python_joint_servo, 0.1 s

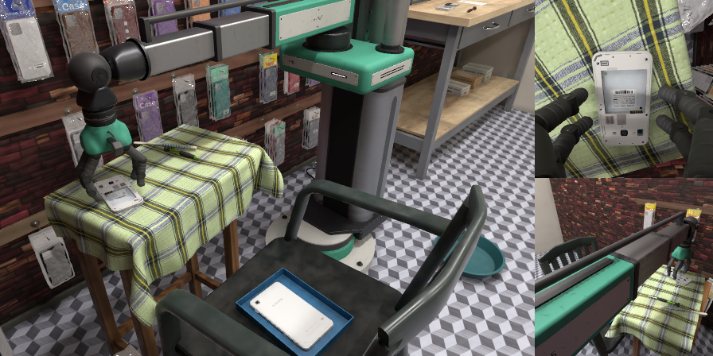R joints -5 162 162 0 -90 13, 851 69 761, 0 0 -100, 99 -14 0, 76, tips 18 -46 147, 18 46 147, -18 45 147, -18 -45 147. Torso joints 677. Camera 1144 822 1246, -60 -60 -53, -71 71 0
arm.servo_j([-0.085, 0.162, 0.162, 0.003, -1.572, 0.222])
arm.gripper.move(0.076)
arm.move_thumb(0.018, -0.046, 0.147)
arm.move_index(0.018, 0.046, 0.147)
arm.move_middle(-0.018, 0.045, 0.147)
arm.move_ring(-0.018, -0.045, 0.147)
torso.move(0.677)

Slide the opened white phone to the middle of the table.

arm.move_thumb(0.018, -0.046, 0.146)
arm.move_middle(-0.018, 0.046, 0.147)
arm.move_ring(-0.018, -0.046, 0.147)
torso.move(0.671)
